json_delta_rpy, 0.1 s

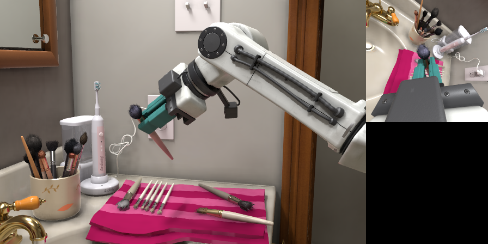R 649 447 205, 69 42 -59, 72 -29 63, 13. Camera -27 770 322, 85 -50 -15, -51 -86 0

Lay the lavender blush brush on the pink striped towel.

{"arm": {"position": {"x": 0.8, "y": -6.2, "z": -5.4}, "rotation": {"roll": -3.1, "pitch": 1.1, "yaw": 2.1}, "grip": 0.10}}
